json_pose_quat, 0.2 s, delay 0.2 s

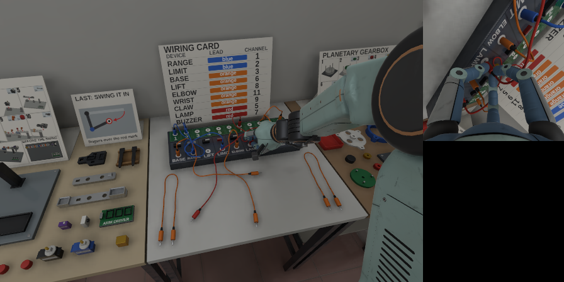R 546 -51 73, 63 20 -75, 73 17 66, 7, tips 0 -17 147, 8 3 142, -8 4 142. Base. Camera 62 195 598, 68 -13 -72, -19 -98 0
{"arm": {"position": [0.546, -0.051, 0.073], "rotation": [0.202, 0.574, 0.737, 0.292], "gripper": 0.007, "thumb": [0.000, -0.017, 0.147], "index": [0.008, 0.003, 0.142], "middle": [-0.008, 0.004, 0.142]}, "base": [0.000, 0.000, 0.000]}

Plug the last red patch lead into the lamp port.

{"arm": {"position": [0.551, -0.049, 0.066], "rotation": [0.204, 0.574, 0.737, 0.294], "gripper": 0.004, "thumb": [0.000, -0.017, 0.146], "index": [-0.008, -0.004, 0.131], "middle": [0.007, -0.004, 0.131]}}
